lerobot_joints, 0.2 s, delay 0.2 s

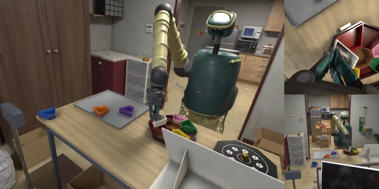R joints 142 7 27 102 -28 -49 -12, 728 -47 107, 0 0 -100, -76 64 0, 2. Torso joints 530. Camera 1378 352 565, -73 -55 -40, -63 77 9
{"j1.pos": 142.3, "j2.pos": 6.7, "j3.pos": 26.7, "j4.pos": 101.8, "j5.pos": -28.5, "j6.pos": -49.2, "j7.pos": -12.2, "grip.pos": 2, "t1.pos": 530.1}

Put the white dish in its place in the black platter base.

{"j1.pos": 140.5, "j2.pos": 6.3, "j3.pos": 26.1, "j4.pos": 102.1, "j5.pos": -28.7, "j6.pos": -46.9, "j7.pos": -12.0, "grip.pos": 0, "t1.pos": 530.1}
